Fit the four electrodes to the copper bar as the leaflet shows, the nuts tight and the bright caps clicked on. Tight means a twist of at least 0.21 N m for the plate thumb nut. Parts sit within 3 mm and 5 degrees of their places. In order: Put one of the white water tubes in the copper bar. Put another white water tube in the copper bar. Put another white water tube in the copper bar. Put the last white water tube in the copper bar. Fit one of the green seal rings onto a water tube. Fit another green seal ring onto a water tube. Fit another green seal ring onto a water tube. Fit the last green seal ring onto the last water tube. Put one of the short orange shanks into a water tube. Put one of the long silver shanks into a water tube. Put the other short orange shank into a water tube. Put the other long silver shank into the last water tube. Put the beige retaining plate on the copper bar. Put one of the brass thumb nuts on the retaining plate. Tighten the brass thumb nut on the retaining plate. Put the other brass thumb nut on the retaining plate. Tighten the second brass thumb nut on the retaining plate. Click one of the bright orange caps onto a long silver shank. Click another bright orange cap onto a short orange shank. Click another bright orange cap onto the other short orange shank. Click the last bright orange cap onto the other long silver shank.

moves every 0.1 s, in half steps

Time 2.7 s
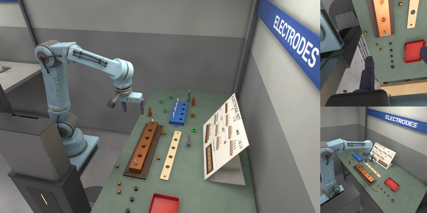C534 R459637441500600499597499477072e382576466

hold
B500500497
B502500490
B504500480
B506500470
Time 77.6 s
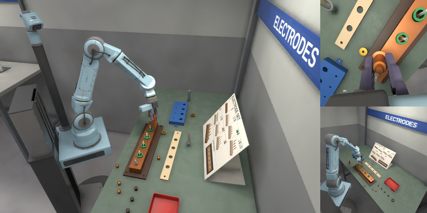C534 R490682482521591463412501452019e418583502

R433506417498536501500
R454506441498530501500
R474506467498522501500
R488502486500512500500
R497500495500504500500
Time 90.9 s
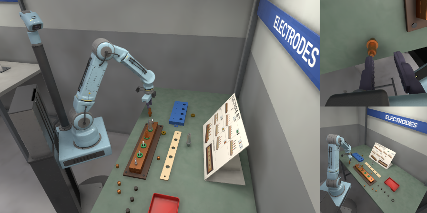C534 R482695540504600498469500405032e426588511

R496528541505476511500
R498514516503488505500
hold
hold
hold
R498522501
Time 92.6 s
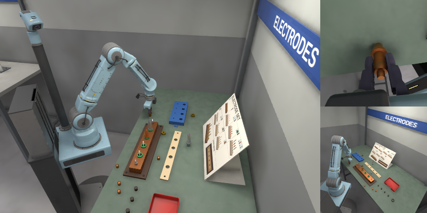C534 R481709542501600500477500403019e437595515

R501476497
R499450491
R498418468
R496400443
R494396415
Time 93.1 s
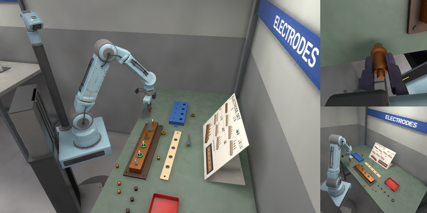C534 R481693535501600500477500403019e427587506

R492410400
R493426387
R492438378
R492446371
R491456370
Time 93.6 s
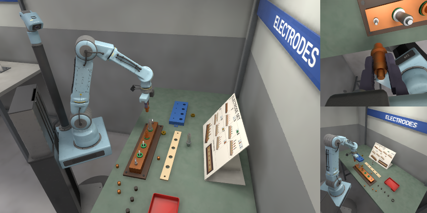C534 R479674508501600500477500403019e410579491

R490470368
R490482365
R491498362
R491518367
R492546393
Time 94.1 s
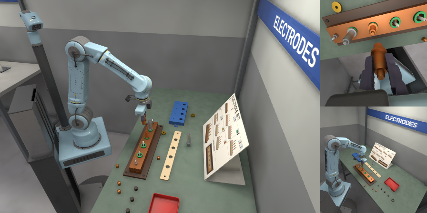C534 R476670468501600500477500403019e407578483

R494566418
R497560452
R500542481
R498524497
hold
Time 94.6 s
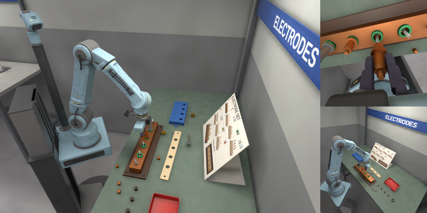C534 R475683456501600499477500403019e416581479

hold
hold
R501508502
R501518502500498500500
R499522503
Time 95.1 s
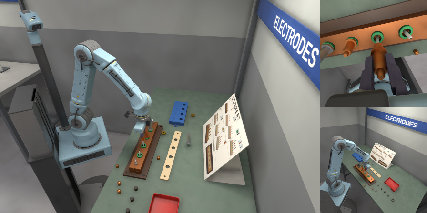C534 R475685456501600499478500402019e417581479

R498522501
R499528498
R502532499
R500534500
R498534501
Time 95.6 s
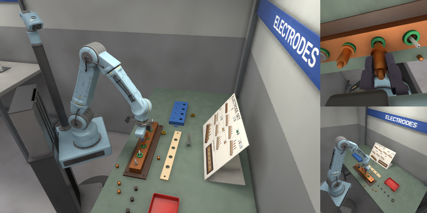C534 R475694456501600499478500402019e423583478

R498532501
R500526500
R500518500
R500512500
hold
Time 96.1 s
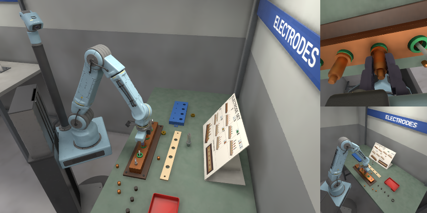C534 R475700456501600499478500402019e428586477

hold
hold
R501500502500500500513
hold
R501500502
hold
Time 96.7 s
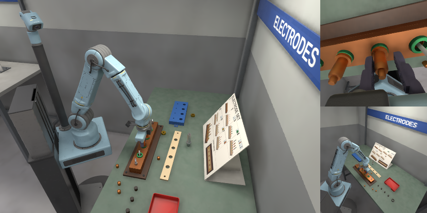C534 R475701457501600499478500402032e428586477

hold
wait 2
R499480503
R502454503
R507420503
R518400505
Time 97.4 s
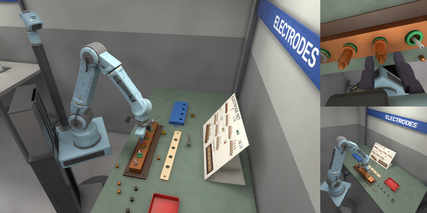C534 R476691457501600499478499402032e421583479

R551406512
R585434516
R611470520
R620496522
R622518522500502500500
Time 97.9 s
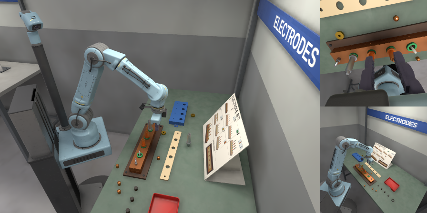C534 R499676462500600499478499402032e429586481

R619530520
R617536521
R615544522
R606548519
R592546516
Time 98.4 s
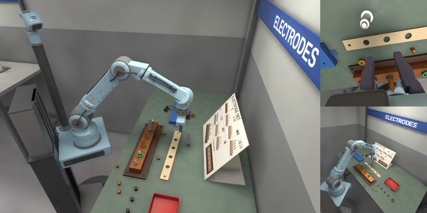C534 R530686467500600499477499403032e455604483

R565538512
R539526508
R518512502
hold
hold
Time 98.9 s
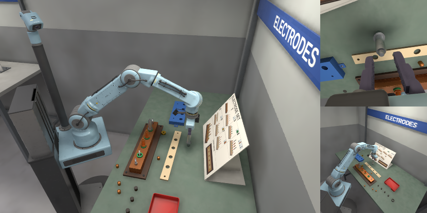C534 R540691469500600499477499403032e464613483

hold
R499524498
R499546498
R499554498
R498548497500502500468
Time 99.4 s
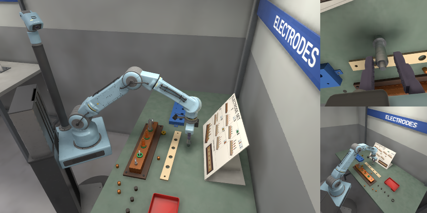C534 R539699469501600499477499403032e465616483

R499530496
R499512496500500500500
hold
R499500498
hold
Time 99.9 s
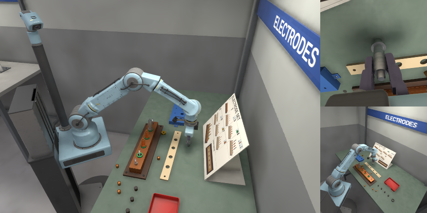C534 R539703468501600499477499403019e466617482

hold
hold
hold
R487486494
R467470486
R434452472
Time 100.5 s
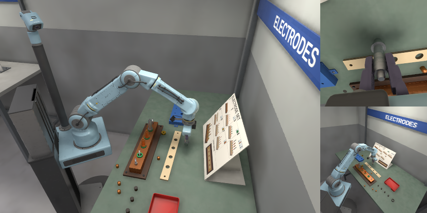C534 R534699466501600499477499403019e464613482

R407444461
R390442453
R383446450
R382450451
R382452451
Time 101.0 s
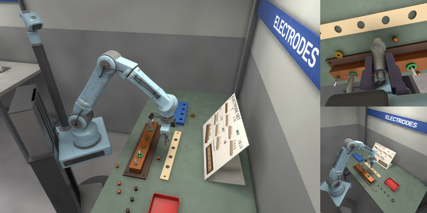C534 R504685453501600499477499403019e440593477

R383454453
R382458451
R388466454
R400476458501500502500
R430492470
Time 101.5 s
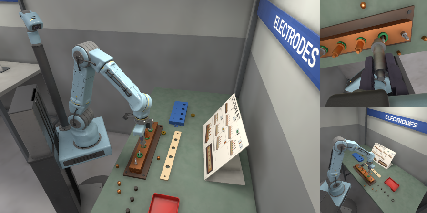C534 R474676441501600500476500403019e416581475

R459506481
R483508492
hold
hold
hold
R502508499502500499500
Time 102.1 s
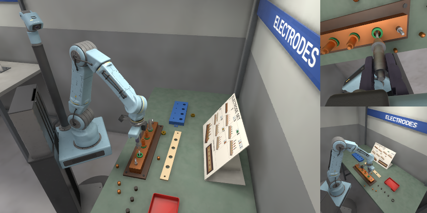C534 R471678439500600500477500403019e414580475

R501518497
R499522498
R498522501
R501526502
R500532500
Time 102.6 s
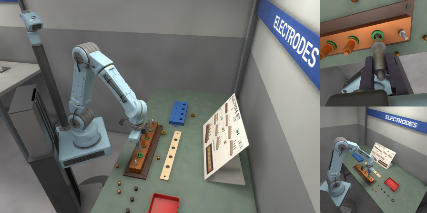C534 R471684439501600500477501403019e417582473

R500534500
R500534500
R500530500
R498526501
R500518500
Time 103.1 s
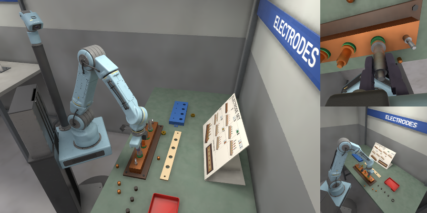C534 R471693439501600500477501403019e423584471

R500512500
hold
hold
hold
R500500500500500500513
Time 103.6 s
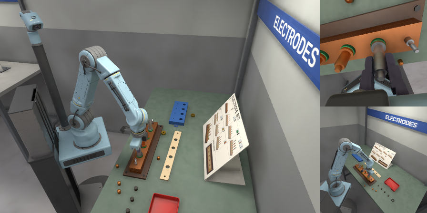C534 R471695439501600500477501403019e424585471

R501500502
hold
hold
hold
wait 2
R499478503
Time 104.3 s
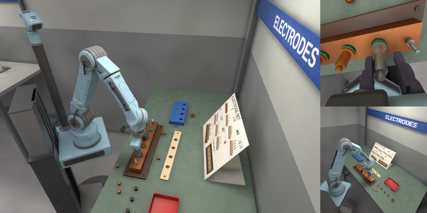C534 R471695439501600500477501403032e424585471

R502450503500498500500
R509414506500484500500
R521398510500466500522
R545442518500440500500
R571502525500416500500
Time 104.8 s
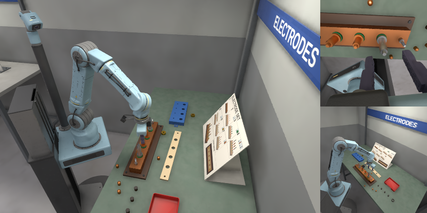C534 R478677442501600500511500401052e416581474

R585558528501408502500
R585586530500408500500
R581602528499414498500
R575608527499420498500e591562464
R569606524499424498500
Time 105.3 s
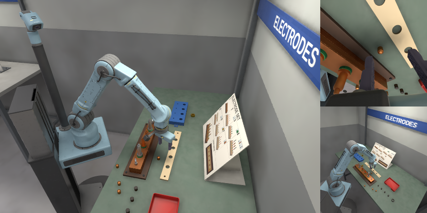C534 R500701450499600499580500441054e440594467

R559594521501430497500
R539568515501448497500
R519540507501468497500
R507518503501484497500
R503506501500494500500
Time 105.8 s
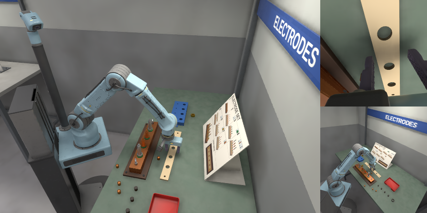C534 R508714453501600500596499472054e451604462

hold
hold
R503516501
R504528499500500500460
R504522499500500500460
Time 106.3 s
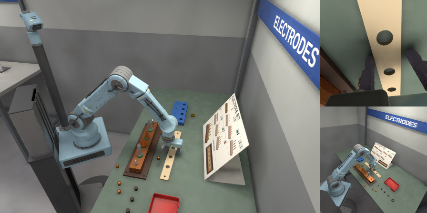C534 R508718453500600499596500473053e453606462

R504508499500500500460
R503502501500500500460
R503502501500500500490
R500502500500500500490
R500502500500500500490
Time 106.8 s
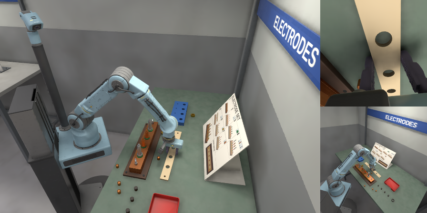C534 R509718453500600499596500473041e454607462

hold
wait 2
R497480502
R491456504
R469424508
R449402514500498500500
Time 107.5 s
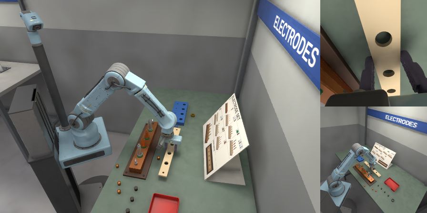C534 R506709454500600499596500473041e448601463

R431398519
R419404522500498500500
R409412526
R407424526501498502500
R405450527501496502500
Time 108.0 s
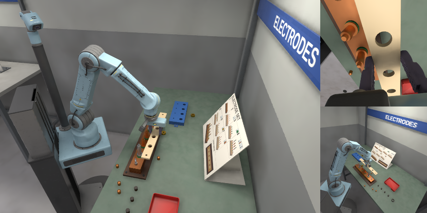C534 R484685460501600499597499475041e420583472

R414480526
R448508515
R479524504
R496518501
R500504500
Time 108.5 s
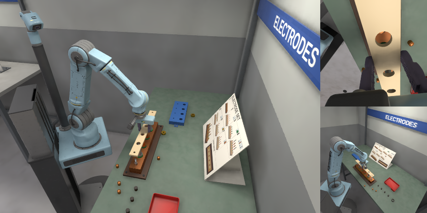C534 R471686463500600500597500476041e412580475

hold
hold
R500502500496498498500
R498506501
R498514501497500499500
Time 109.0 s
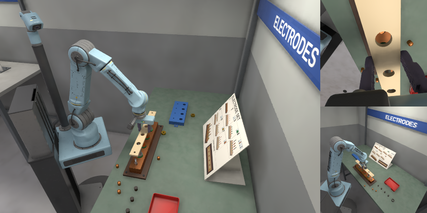C534 R471686463501600498597499477041e412580475

R500520500497500499500
R501522502
R500522500
R499522498
R500522500
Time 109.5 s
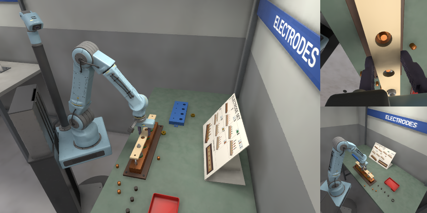C534 R471693463501600497597498477041e416581474

R500522500
R500520500
R500516500
R500512500
hold
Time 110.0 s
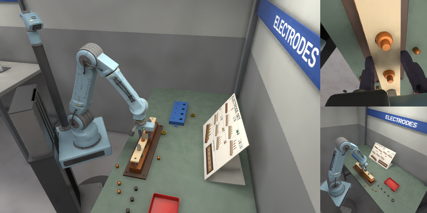C534 R471698463501600497597498477041e421583473

hold
hold
R500500500
R500502500
R500506500
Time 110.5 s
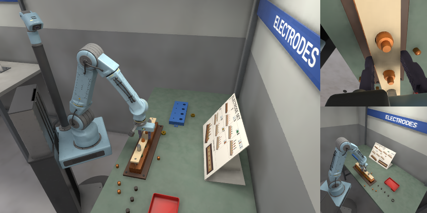C534 R471699463501600497597498477041e421583473

R500506500
R500504500501500502500
R500502500
R500506500
R500508500
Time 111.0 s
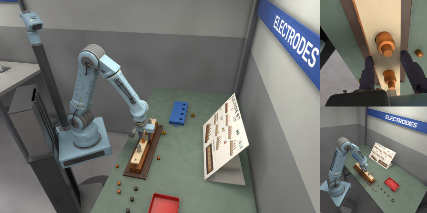C534 R471700463500600498597499477041e423584472

R500508500502500499500
R500508500503500498500
hold
hold
hold
R498500501500500500513
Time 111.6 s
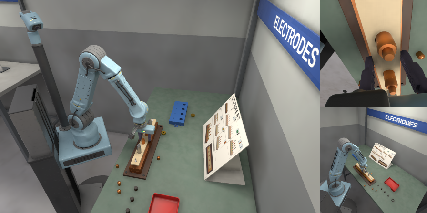C534 R471702464501600499597499477041e424585471

hold
R498500501
hold
hold
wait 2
R497480499500498500500
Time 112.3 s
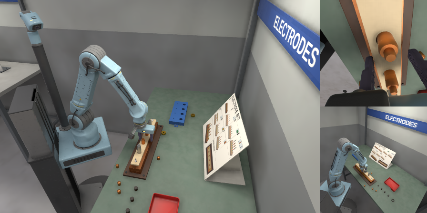C534 R471702464501600499597499477054e424585471

R499456503500492500500
R515432516500468500500
R540422531500442500487
R557442544500426500500
R568472553501416502500
